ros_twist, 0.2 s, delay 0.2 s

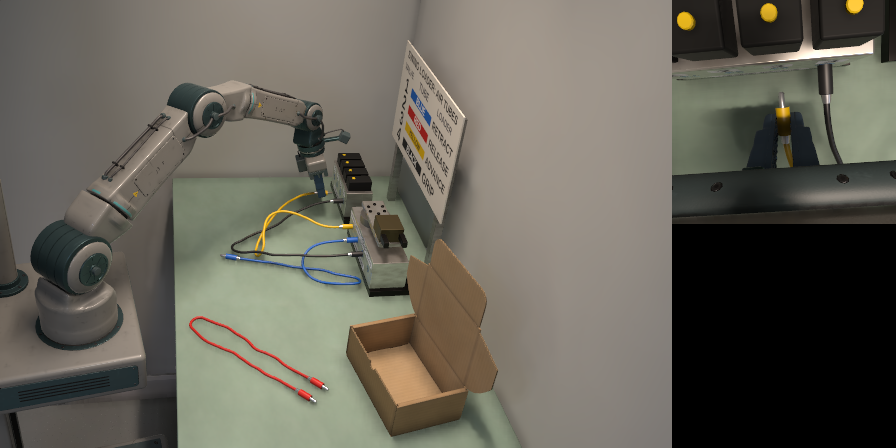R 683 340 917, 26 -5 -96, -16 -99 1, 12. Base. Camera 67 -1159 1913, 34 76 -56, 93 -34 10

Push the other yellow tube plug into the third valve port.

twist: {linear: {x: 0.024, y: -0.001, z: -0.002}, angular: {x: -0.01, y: -0.09, z: 0.00}}
gripper: {position: 0.000}
cmd_vel: {linear: {x: 0.000, y: 0.000}, angular: {z: 0.00}}
